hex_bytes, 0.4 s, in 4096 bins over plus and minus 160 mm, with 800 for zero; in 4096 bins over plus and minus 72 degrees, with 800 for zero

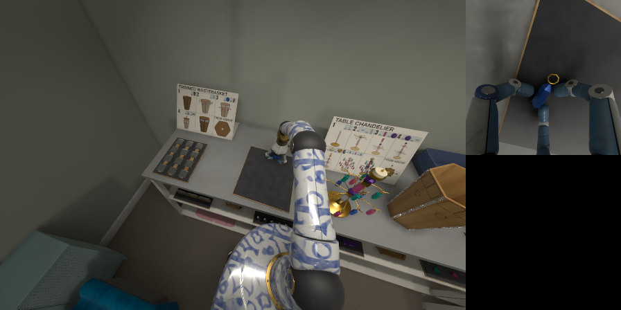R 265 778 578, 0 100 1, -45 0 -89, 34, tips 0 -25 132, 21 12 133, -21 12 133. Base. Head 20 52. Camera 1607, 0 79 61, 100 0 0

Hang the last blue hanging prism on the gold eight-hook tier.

8027FA813800800800D0E80083E8017D47DD8018357D97FD800800800800800
